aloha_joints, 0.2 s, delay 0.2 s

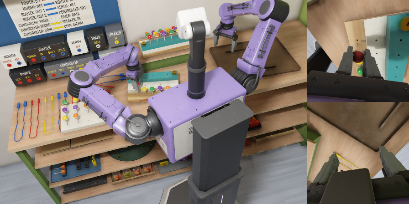R joints 170 34 -13 106 -15 -70 81, 441 -440 171, 0 0 -100, -90 -44 0, 94. L joints 114 30 65 101 83 88 81, 485 83 112, 0 -1 -100, 68 -73 1, 24. Torso joints 706. Base. Camera -591 426 1159, 64 -25 -73, -46 -89 -9
[1.994, 0.516, 1.137, 1.760, 1.455, 1.537, 1.415, 0.26, 2.959, 0.588, -0.229, 1.845, -0.266, -1.217, 1.416, 1.00, 0.706, 0.000, 0.000, 0.000]

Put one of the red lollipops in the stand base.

[1.986, 0.524, 1.130, 1.758, 1.449, 1.528, 1.411, 0.20, 2.959, 0.587, -0.228, 1.844, -0.265, -1.217, 1.416, 1.00, 0.706, 0.000, 0.000, 0.000]
